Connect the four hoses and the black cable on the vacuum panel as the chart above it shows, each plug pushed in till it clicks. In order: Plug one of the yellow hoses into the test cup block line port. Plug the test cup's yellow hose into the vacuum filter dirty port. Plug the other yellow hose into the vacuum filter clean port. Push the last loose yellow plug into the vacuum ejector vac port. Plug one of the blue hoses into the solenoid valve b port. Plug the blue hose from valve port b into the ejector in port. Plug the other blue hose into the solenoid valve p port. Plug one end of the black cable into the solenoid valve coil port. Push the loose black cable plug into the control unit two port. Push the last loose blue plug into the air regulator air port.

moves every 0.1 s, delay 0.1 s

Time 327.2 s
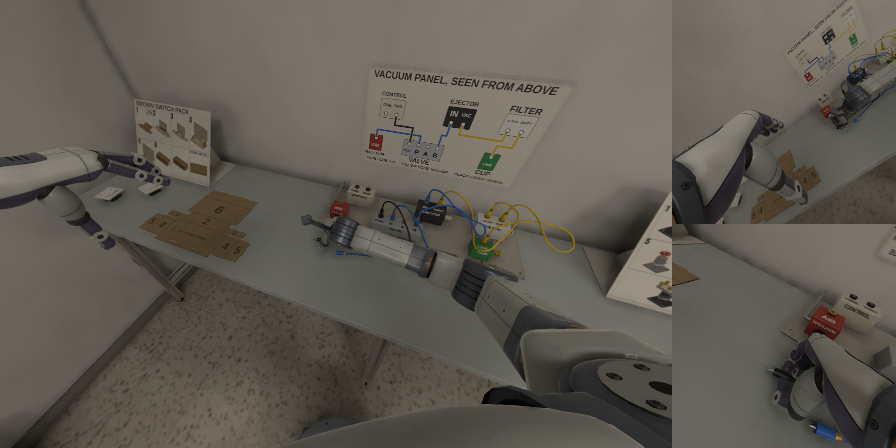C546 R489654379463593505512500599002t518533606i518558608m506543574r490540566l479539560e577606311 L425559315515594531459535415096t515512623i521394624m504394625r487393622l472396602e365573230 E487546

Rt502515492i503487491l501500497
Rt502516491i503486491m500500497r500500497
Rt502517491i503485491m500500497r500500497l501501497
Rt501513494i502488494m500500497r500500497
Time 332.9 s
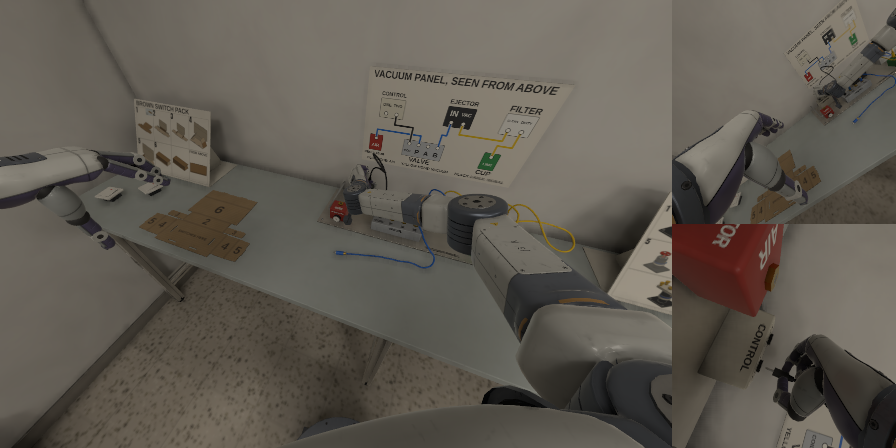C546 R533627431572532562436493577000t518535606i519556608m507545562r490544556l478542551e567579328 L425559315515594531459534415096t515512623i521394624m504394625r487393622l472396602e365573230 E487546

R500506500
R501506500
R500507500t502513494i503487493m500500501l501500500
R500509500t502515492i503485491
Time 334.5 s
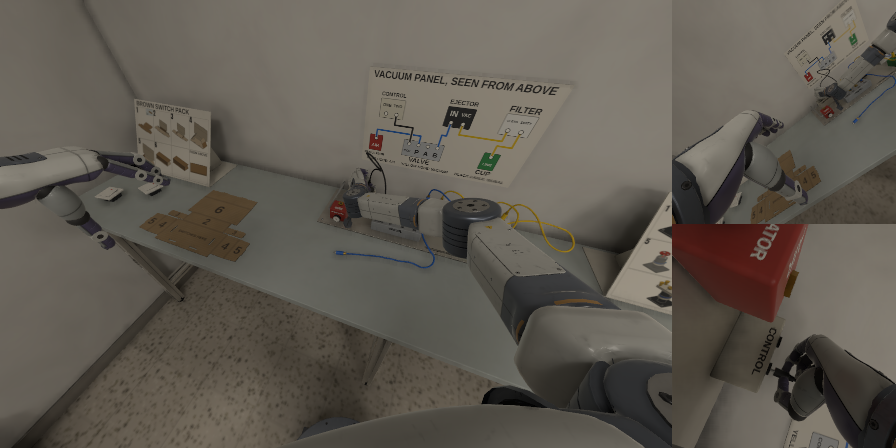C546 R533630432572532562436494577000t517536606i519556608m507545563r490544556l478542551e566581328 L425559315515594531459535415096t515512623i521394624m504394625r487393622l472396602e365573231 E487546

R500513500
R501513500
R501513500
R501512501
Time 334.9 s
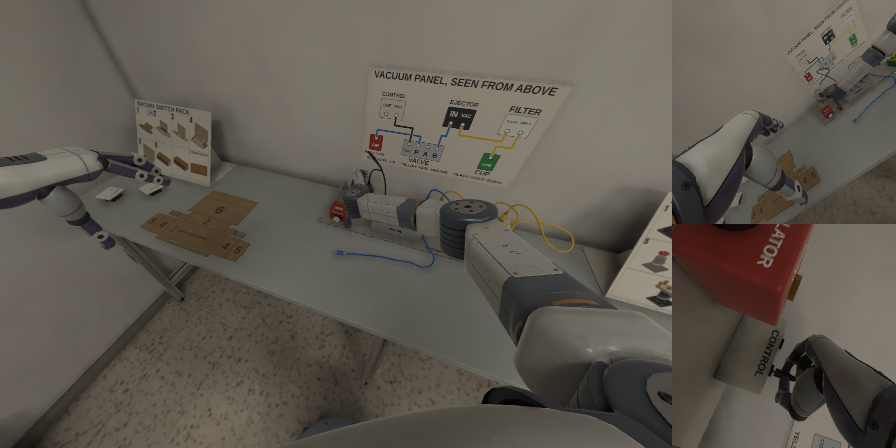C546 R533632432572533562436494577000t516536606i519556608m507545563r490544556l478542551e565582328 L425559315515594531459535416096t515512623i521394624m504394625r487393622l472396602e366573231 E487546

R501511500
R501512500
hold
R501513500
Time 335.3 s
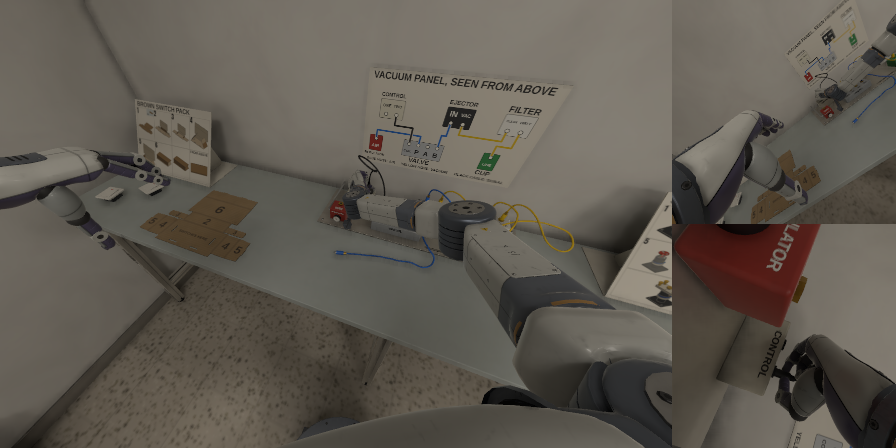C546 R533632432572532562436494577000t516536606i519556608m507545563r490544556l478542551e564582328 L425559315515594531459535416096t515512623i521394624m504394625r487393622l472396602e366573231 E487546

R501514501
hold
hold
hold
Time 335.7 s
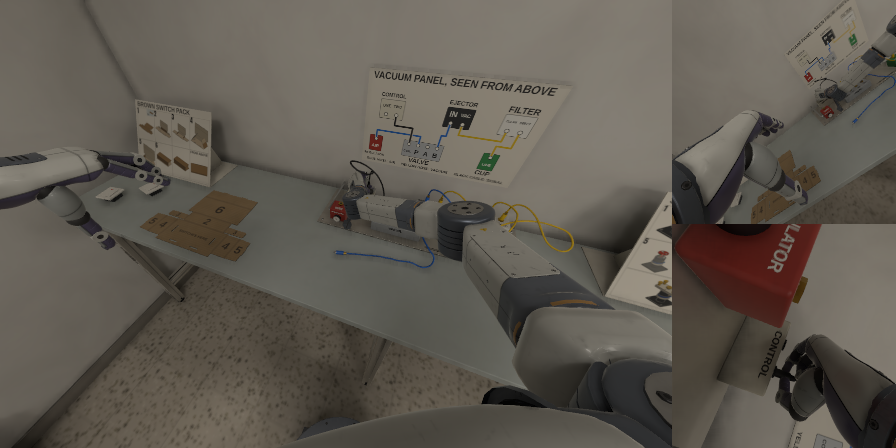C546 R533632433572532562436494577000t516536606i519557608m507545563r490544556l478542551e564583329 L425559315515594531459535416096t515512623i521394624m504394625r487393622l472396602e366573232 E487546

Rt505523484
R500503503499500500500t504518489i504482488
R501501502t501506497i501493497
R501500501499499499500t500499500i500501500
R502500500t500497500i500503500
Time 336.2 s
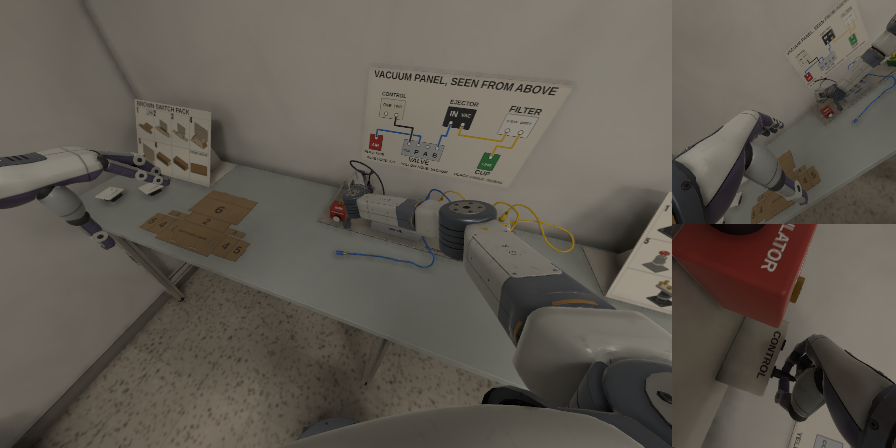C546 R533632432571533562436494577000t516535606i519556608m507545563r490544556l478542551e565582328 L425559315515594531459535415096t515512623i521394624m504394625r487393622l472396602e365573231 E487546

Rt499495500i499505500
R501500500t500491500i499509499m500499505r500498503l500498504
R498500498t501494501i499508500m500499506r500496504l500499503
R493499494t502498501i500504500m500500506r500499504l501498506
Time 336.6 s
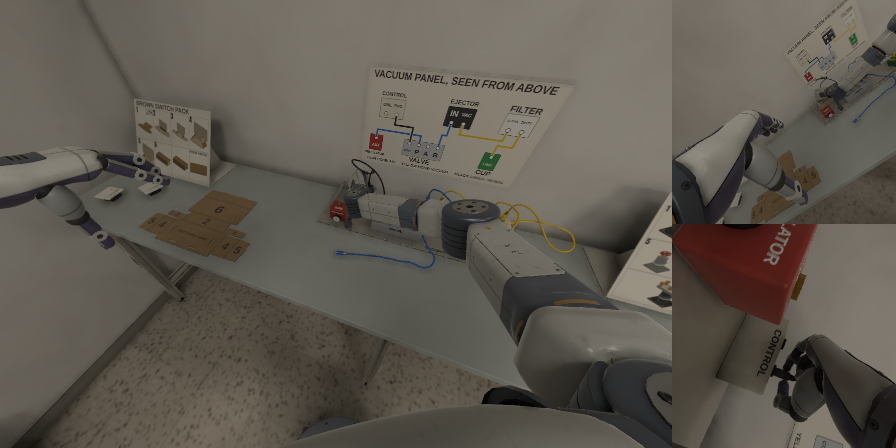C546 R533632431571533562436495577012t516528606i518564607m507544566r490542557l478540553e566582327 L425559315515594531459535415096t515512623i521394624m504394625r487393622l472396602e365573230 E487546

R488498490t501501500m500500506r500499503l501500503
R480493483i500499500m500500505l500500503
R473488477499501501500r500500502l500500502
R473482475494504507500r500500502
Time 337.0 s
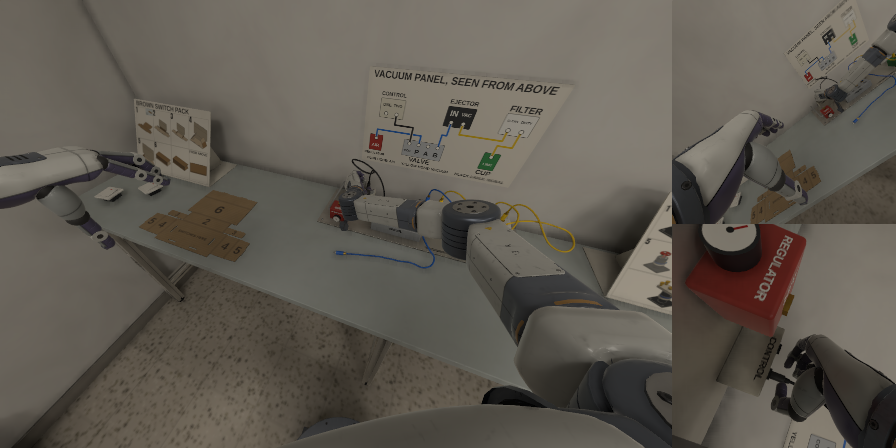C546 R528630427571533562436495576013t517527606i518566608m507544572r490541561l478540557e566582327 L425559315515594531459534415096t515512623i521394624m504394625r487393622l472396602e365573230 E487546

R478480474490508513500m500500501r500500502e501488504
R485482473487511517500r500500502l500500501
R489487471486511519500r500500502
R492492470486511520500r500500502
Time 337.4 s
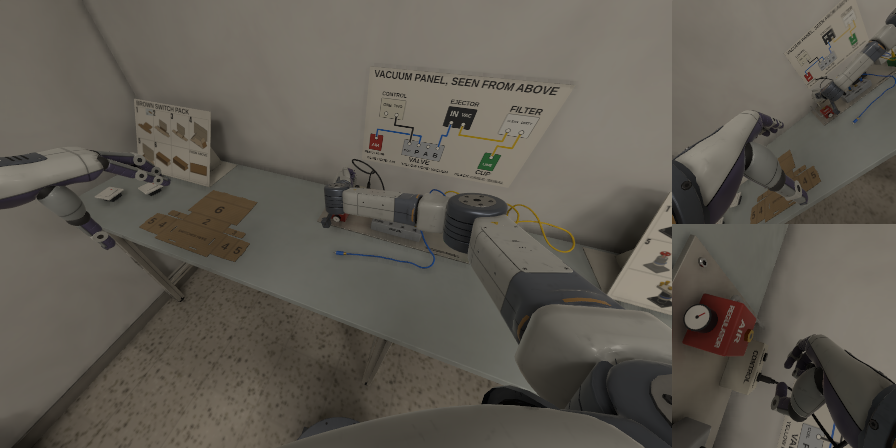C546 R518623414569554548446496584012t517528606i517566608m507544574r490541564l478540559e568578329 L425559315515594531459535415096t515512623i521394624m504394625r487393622l472396602e366573230 E487546

R494495470487512521500
R495498469489512522500l501499501
R496500468489512522500e517504495
R498502468490512522500
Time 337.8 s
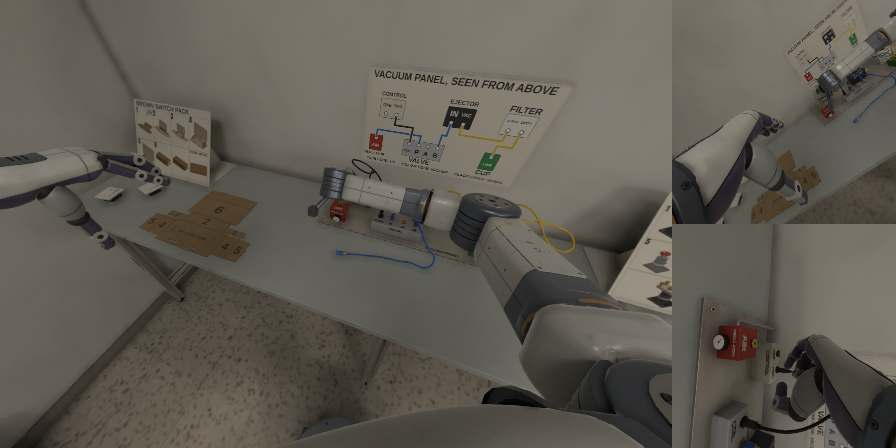C546 R515622400554580526461497592012t517528606i517566608m507544574r490541566l479539560e574579327 L425559315515594531459535415096t515512623i521394624m504394625r487393622l472396602e365573230 E487546

R499504469491512523500
R500507468492512524500
R500508468493511524500
R501510469494511523500
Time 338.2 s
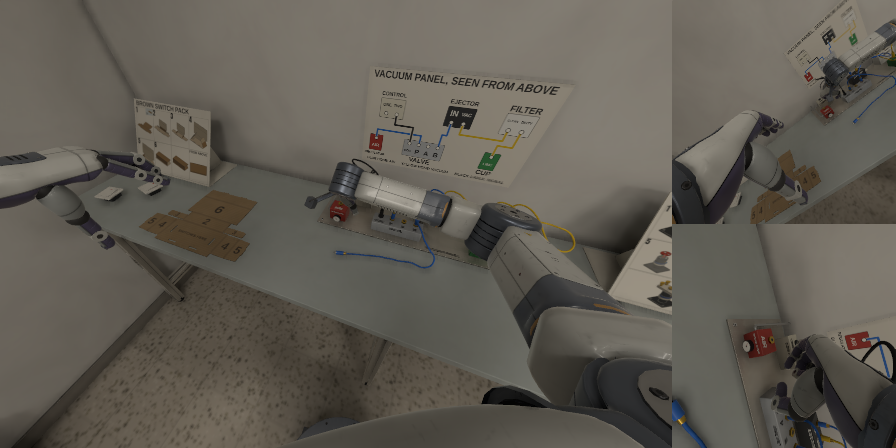C546 R514624388531595510475498597012t517528606i517566608m507544574r490541566l479539560e581583324 L425559315515594531459535415096t515512623i521394624m504394625r487393622l472396602e365573230 E487546

R501513469495511523500
R501516470496511524500e529516477
R502518472497511524500
R502522474498511525500
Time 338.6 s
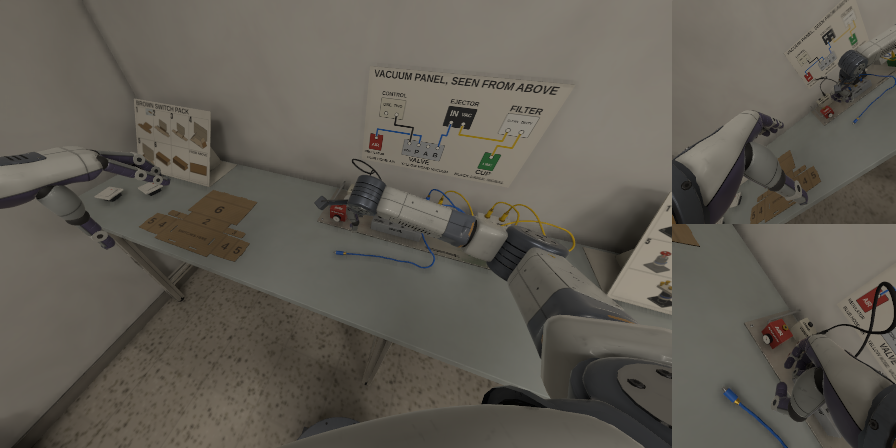C546 R513629374499600500491500600012t517528606i517566608m507544574r490541566l479539560e592590316 L425559315515594531459535415096t515512623i521394624m504394625r487393622l472396602e365573230 E487546

R501525478499510523500
R501524484500508518500
R500520492500505511500
R499512497
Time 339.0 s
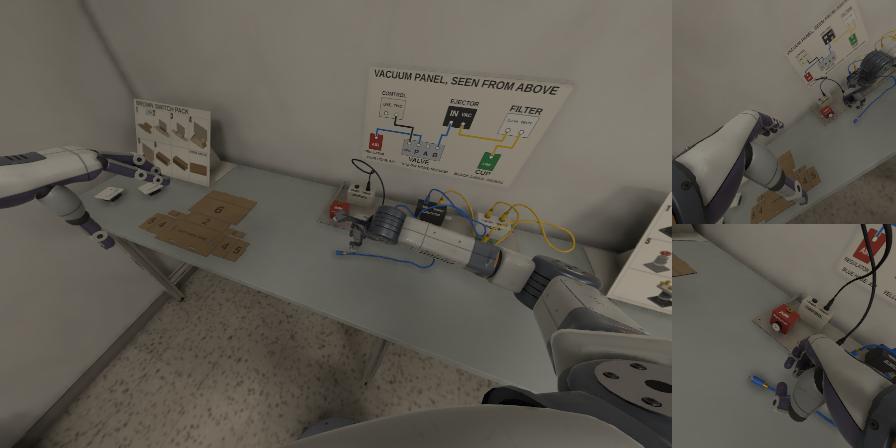C546 R513640365466594501506501600012t517528606i517566608m507544574r490541566l479539560e603598302 L425559315515594531459535415096t515512623i521394624m504394625r487393622l472396602e365573230 E487546

R499505499
R499500500500500500500
hold
hold
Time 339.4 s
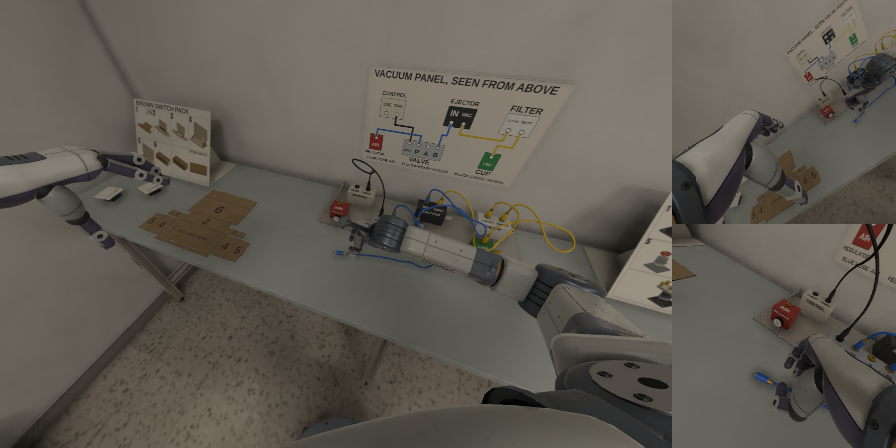C546 R512642364463593501507502600012t517528606i517566608m507544574r490541566l479539560e604599302 L425559315515594531459534415096t515512623i521394624m504394625r487393622l472396602e365573230 E487546

R495508501501502500500t501501500
R489516501501503501500
R485522501501504501500
R486521501501504500500
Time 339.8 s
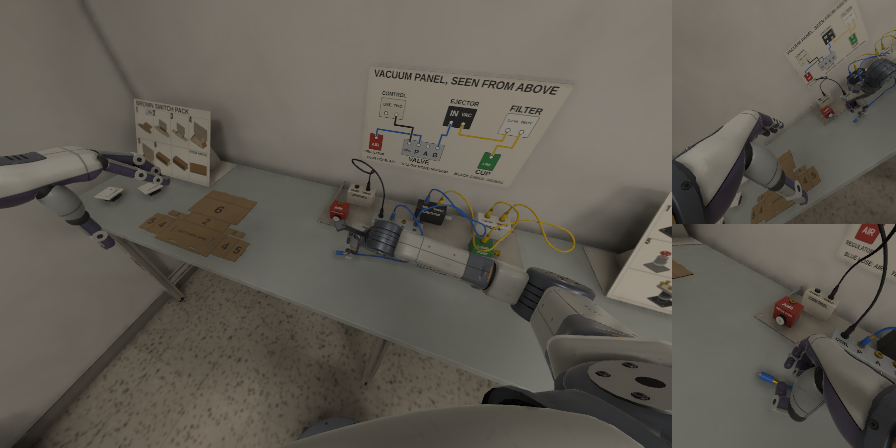C546 R509646364462593503510501600012t518528606i517566608m507544574r490541566l479539560e601601301 L425559315515594531459534415096t515512623i521394624m504394625r487393622l472396602e365573230 E487546

R490520501e488509500
R494517501
R497511501
R499507500
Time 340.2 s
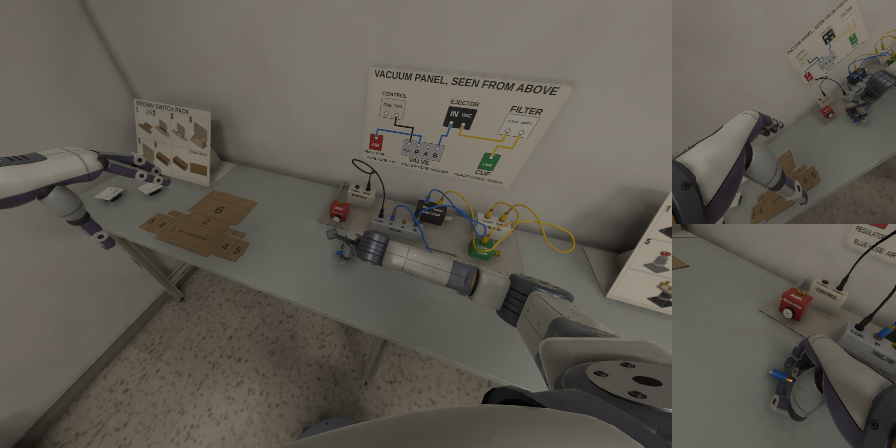C546 R505654365463593504513500599011t518528606i517566608m507544574r490541566l479539560e595606301 L425559315515594531459534415096t515512623i521394624m504394625r487393622l472396602e365573230 E487546

R500503500
hold
R500502500500500500500t499504500i500495500
hold
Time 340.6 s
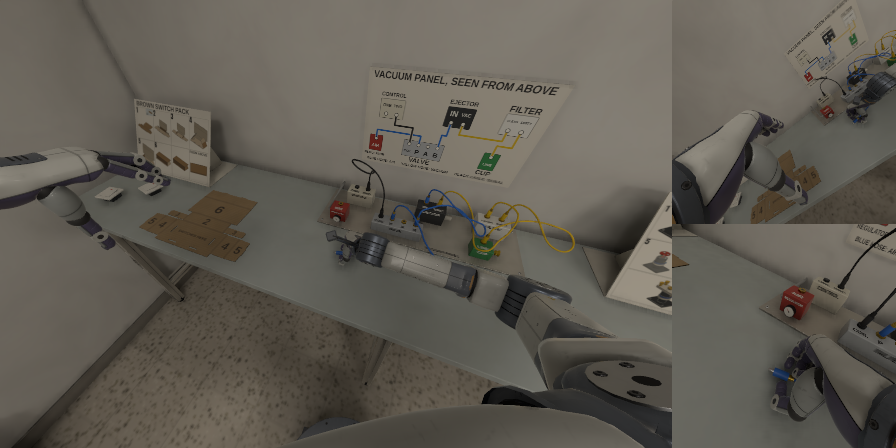C546 R505655365463593505513500599010t518529606i518565607m507544574r490541566l479539560e595607301 L425559315515594531459535415096t515512623i521394624m504394625r487393622l472396602e365573230 E487546

hold
Rt500502501i501496501
Ri501496501
Rt500502500i501495500
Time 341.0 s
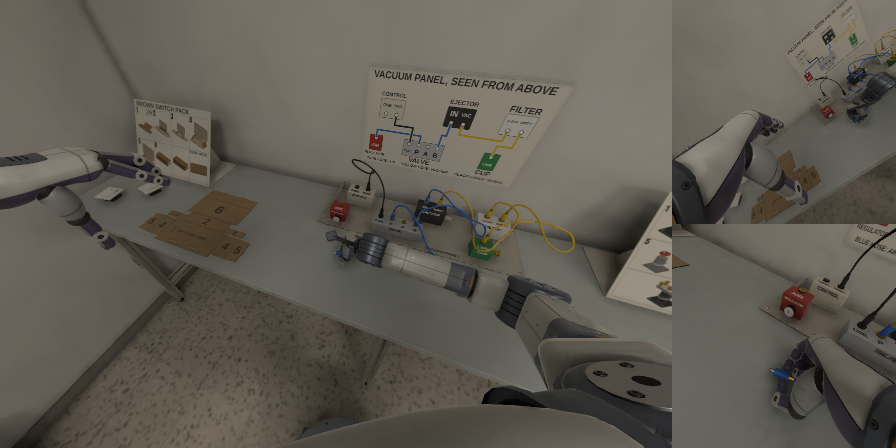C546 R505654365463593505513500599004t518533606i519559608m507544574r490541566l479539560e595607301 L425559315515594531459535415096t515512623i521394624m504394625r487393622l472396602e365573230 E487546

Rt500503500i500497500
Rt500502498i500497498l500500499
Rt501509495i502491494m500500497r500500498l500500498
Rt502515491i503485490r500500497l501500497
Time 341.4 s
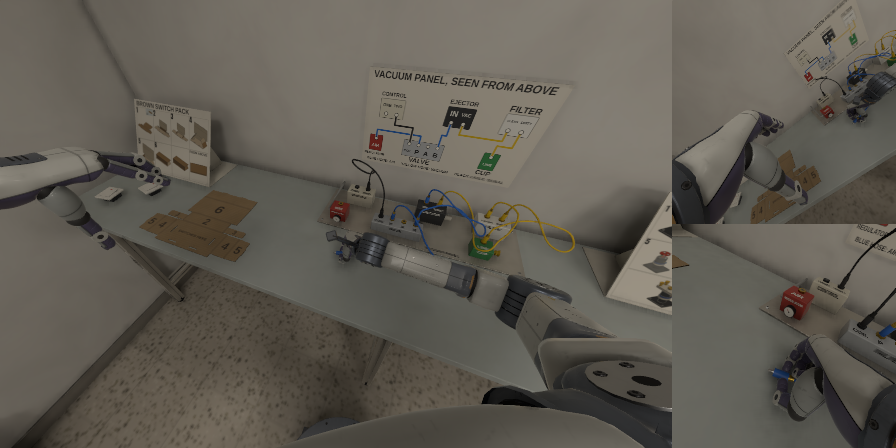C546 R505655365463593505513500599002t518533606i519557607m507544574r490541566l479539559e595607301 L425559315515594531459535415096t515512623i521394624m504394625r487393622l472396602e365573230 E487546

Rt502516491m500500497
Rt501517492i502484491m500500497r500500497l501500497
Rm500500497r500500497
Rt502517491m500500497l500500498
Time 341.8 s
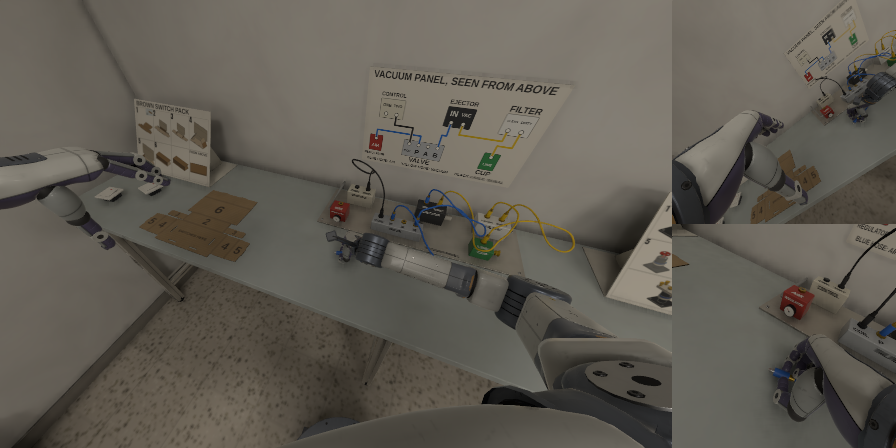C546 R505655365463593505513500599000t518535605i519556607m507544570r491540562l480539556e595607301 L425559315515594531459535415096t515512623i521394624m504394625r487393622l472396602e365573230 E487546

Rm500500497r499500497l500500498
hold
R500501500m500500497r500501497l500501498
R500497500
R500493500m500500497
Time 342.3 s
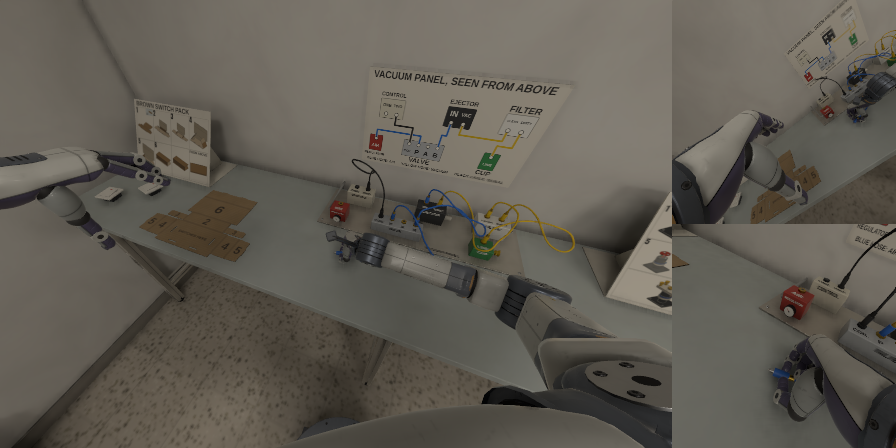C546 R505655365463593505513500599000t518535605i519556607m507544565r490541558l479540553e595607301 L425559315515594531459535415096t515512623i521394624m504394625r487393622l472396602e365573230 E487546

R500487500t502515492i503486491m500501498r499501499l500501499
R500484500t501511494i501490494m500501498r499501498
R500482500t501507497i501493497l500501499
R500483500r500501499l500501499
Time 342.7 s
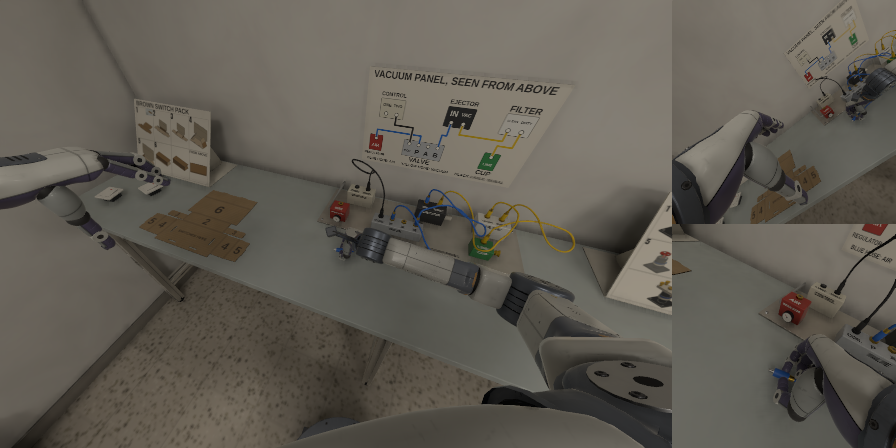C546 R505649365463593505513500599001t518535606i519556607m507545562r490542556l478541552e596605302 L425559315515594531459535415096t515512623i521394624m504394625r487393622l472396602e365573230 E487546

R500489500r500502499
Ri502492495
hold
hold
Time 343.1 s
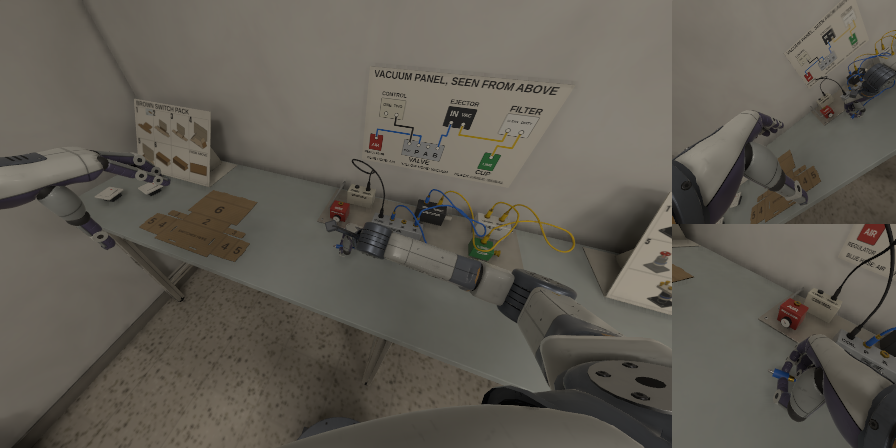C546 R505645365463593505513500599001t518534606i519556608m507545562r490543555l478542551e596604303 L425559315515594531459535415096t515512623i521394624m504394625r487393622l472396602e365573230 E487546

hold
R499492503500498494500t501509495i501491495
R498483506499495487500t501510494i501490494
R496475511499493480500t502512493i502489493e480481529
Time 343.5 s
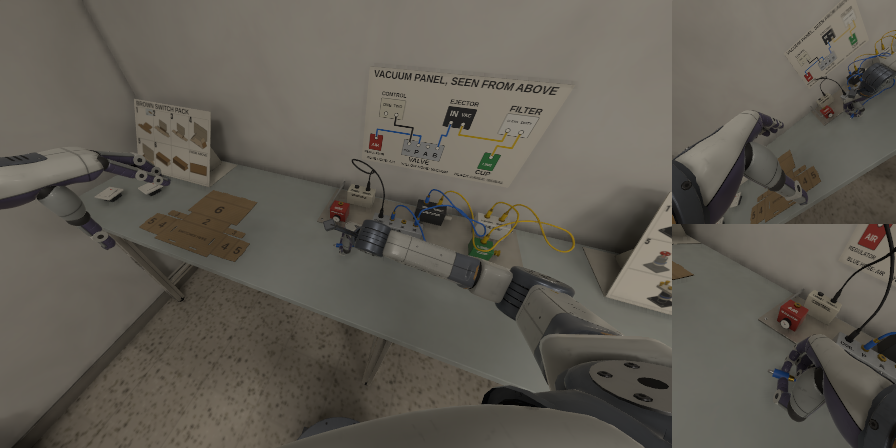C546 R505643366468595504511499599001t518534606i519556608m507545562r490543555l478542551e595604304 L425559315515594531459534415096t515512623i521394624m504394625r487393622l472396602e365573230 E487546

R495473514499492476500t501511494i502490494e473477533
R494472518500491474500t501512494i502489494e468475533
R494475520501490474500t502514492i503487492
R494478523502491474500t502514493
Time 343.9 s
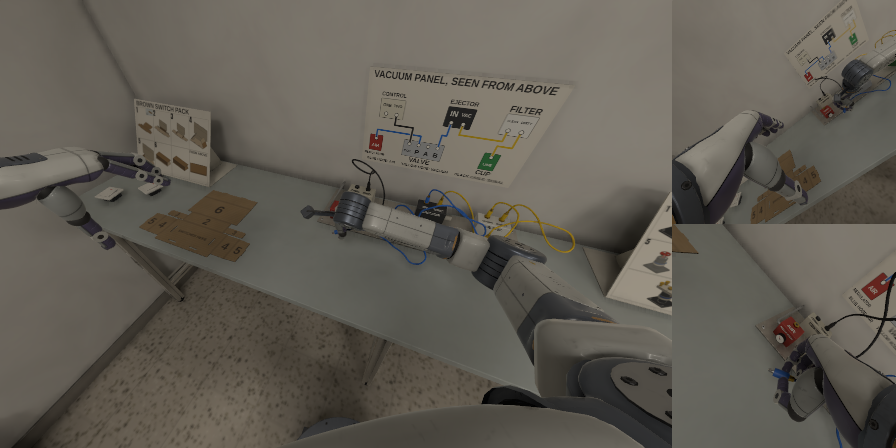C546 R505633372501600502498498600001t518535606i519556607m507545562r490543555l478542551e585595316 L425559315515594531459534415096t515512623i521394624m504394625r487393622l472396602e365573230 E487546

R494480525503491474500t501510495i502490495
R494483527504491474500t501511494i502489494
R495486528505491474500t502514492i503487492
R496489529506491475500t502516491i503485490
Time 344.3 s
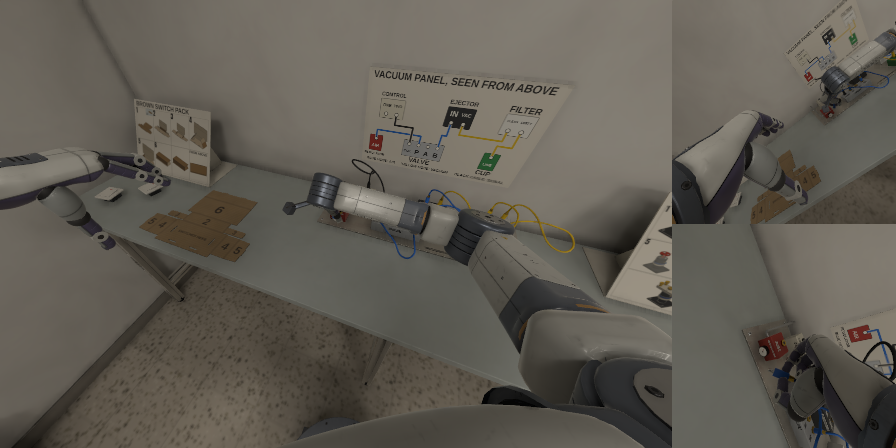C546 R503624384541591511482496598001t518535606i519556608m507545562r490543555l478542551e567584327 L425559315515594531459534415096t515512623i521394624m504394625r487393622l472396602e365573230 E487546

R496492530507491476500t502519489i504483488
R497496531508491476500t503521487i505481486e472485507
R498499530509491476500t503523485i505479484e474488505
R500503530510490476500
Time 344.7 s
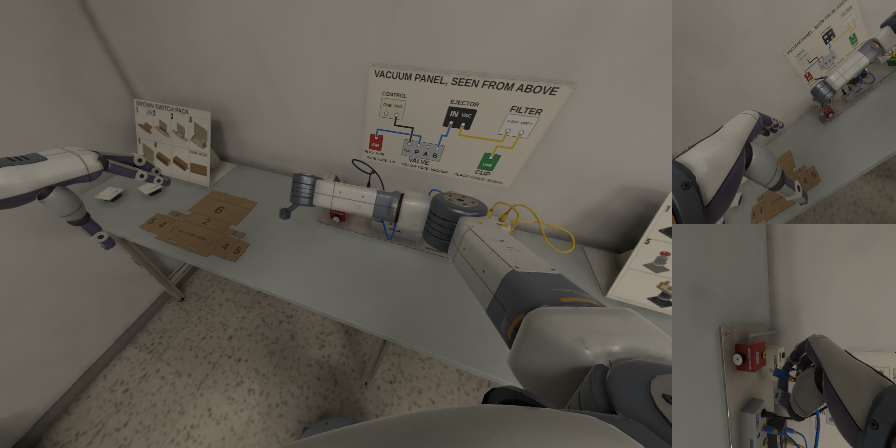C546 R503621398567569527468494595000t518535606i519556607m507545562r490543555l478542551e555577330 L425559315515594531459534415096t515512623i521394624m504394625r487393622l472396602e365573230 E487546

R502508529511490476500
R505515527512490477500
R507520523512491479500
R507521516508493486500
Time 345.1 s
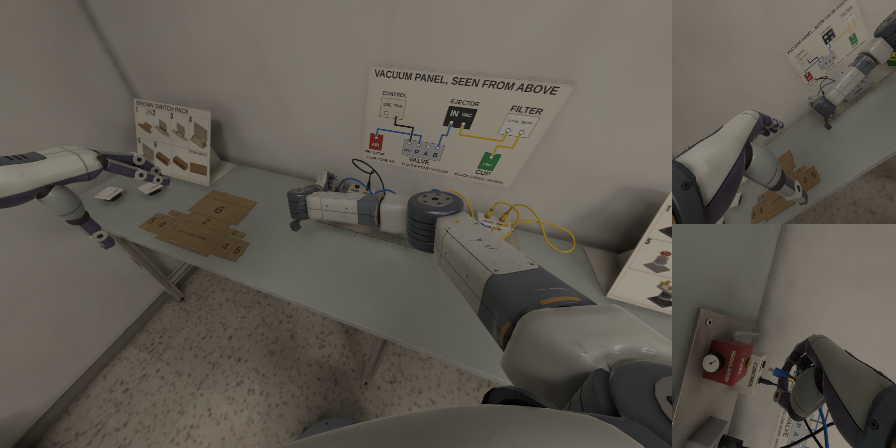C546 R505624410580538545454492588000t518536606i519556607m507545562r490543555l478542551e546579328 L425559315515594531459534415096t515512623i521394624m504394625r487393622l472396602e365573230 E487546

R506519509504496493500
R504512504t503520487i505480486
Rt502516490i504484489l500501499
R500500500t501512493i503487492m500501499r500501499
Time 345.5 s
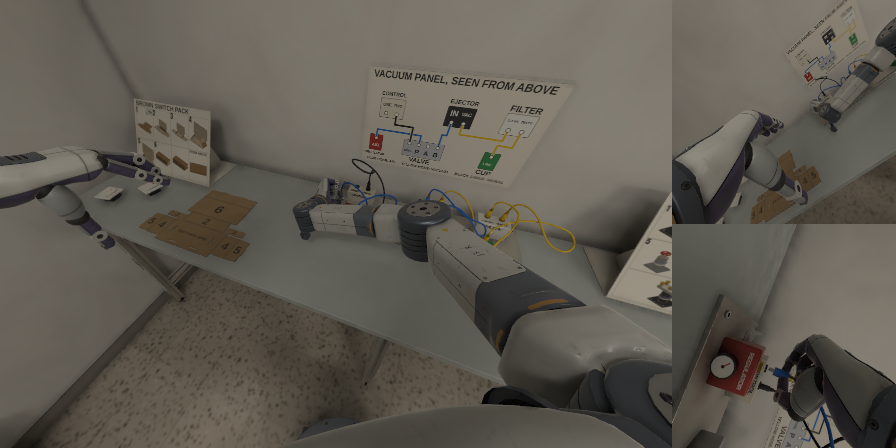C546 R507629412581532549451492587000t518536606i519556607m507545562r490543555l478542551e545582327 L425559315515594531459534415096t515512623i521394624m504394625r487393622l472396602e365573230 E487546

Rt501509495i502490494r500500499
hold
Rt501510495m500499501r500500501l501499501
hold
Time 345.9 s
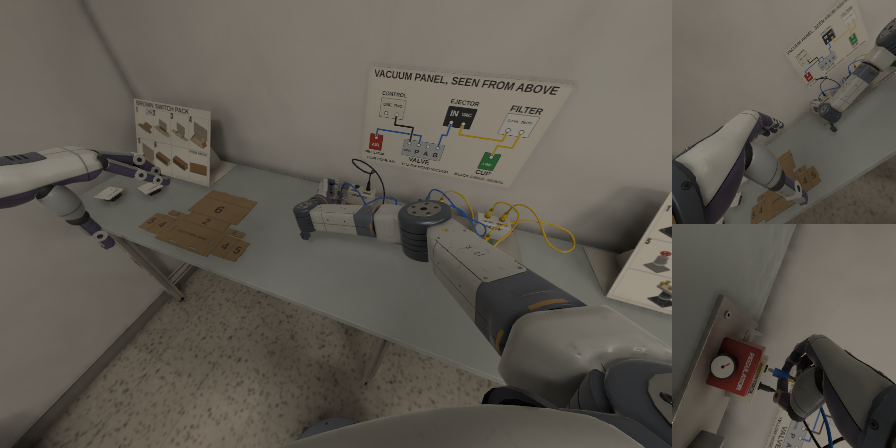C546 R507629412581532549450492586001t518535606i519556608m507546561r490544554l478543550e545582327 L425559315515594531459535415096t515512623i521394624m504394625r487393622l472396602e365573230 E487546

hold
hold
hold
R501502500498500499500
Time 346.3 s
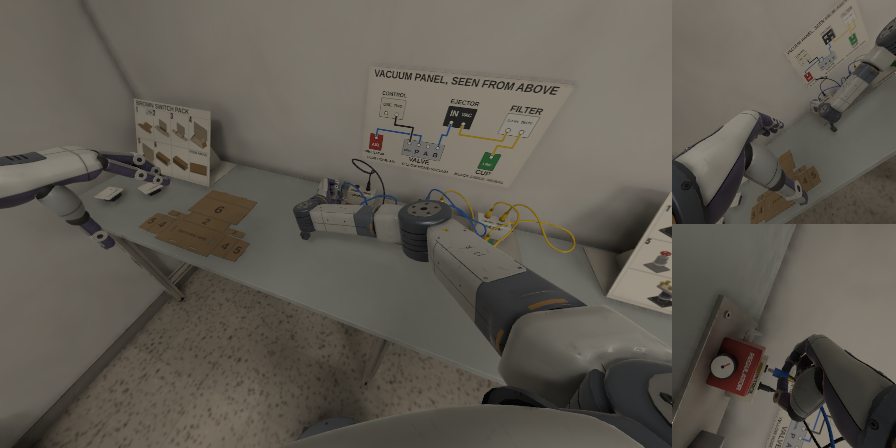C546 R507629412581532549450492586001t518535606i519556608m507545562r490544556l478542551e545582327 L425559315515594531459534415096t515512623i521394624m504394625r487393622l472396602e365573230 E487546

R501504500497500498500
R501506500497500498500
R500507500
R500507500500500500500
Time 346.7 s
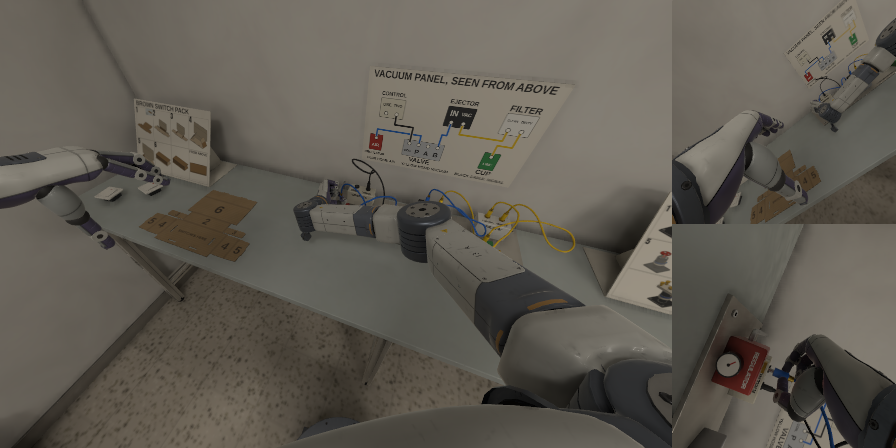C546 R507631412582532548450496587001t518535606i519556608m507545562r490544556l478542551e544583327 L425559315515594531459534415096t515512623i521394624m504394625r487393622l472396602e365573230 E487546

R500507500
R501507500501500501500
R501507500t502513494i503488493r500499500
R501507500t502515492i503485491
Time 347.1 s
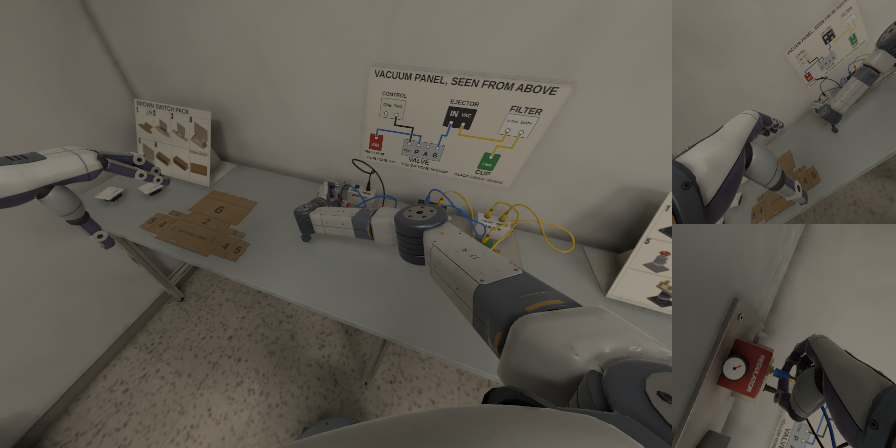C546 R507632413581532549450494587001t517535606i519556607m507545562r490544556l478542551e543584327 L425559315515594531459535415096t515512623i521394624m504394625r487393622l472396602e365573231 E487546

Rt503517490i504483489
Rt503519488i504482487
Rt504521486i505480485
Rt504522486i505479485
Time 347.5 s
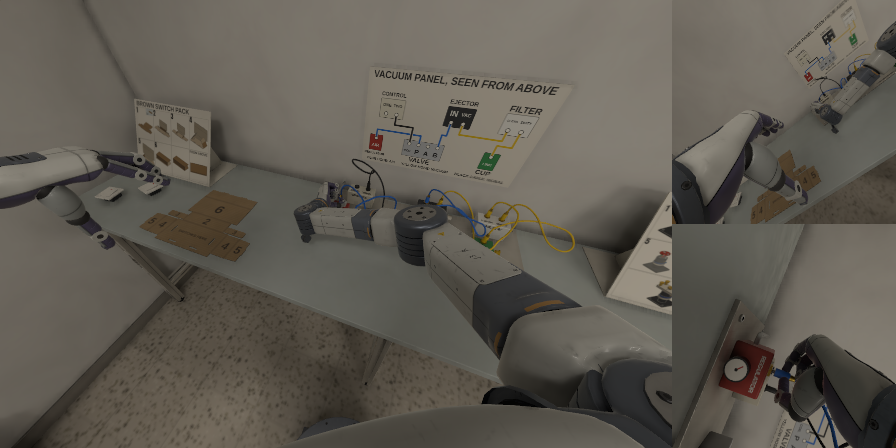C546 R507633413581532549450494587000t517535605i519556607m507545562r490543556l478542551e543584326 L425559315515594531459535415096t515512623i521394624m504394625r487393622l472396602e365573231 E487546

hold
R501506500500500500500
R501509500501500501500
R501511500502500502500
R501512500
